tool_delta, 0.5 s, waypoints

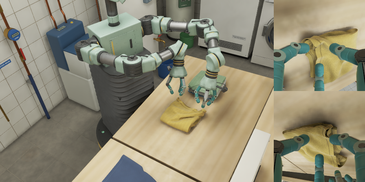R 131 1010 1132, -7 92 -39, 100 7 -3, 42, tips 0 -29 146, 25 15 146, -25 14 147. L 254 1010 1030, -23 93 -28, -23 -34 -91, 42, tips 0 29 147, 25 -14 147, -25 -15 146. Base. Camera 1900, -6 65 75, 100 9 0

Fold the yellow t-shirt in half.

R491501503494515539501t500500500i500500500m500501500 L490505504514508431501t500500500i500500500m500500500 B500500500
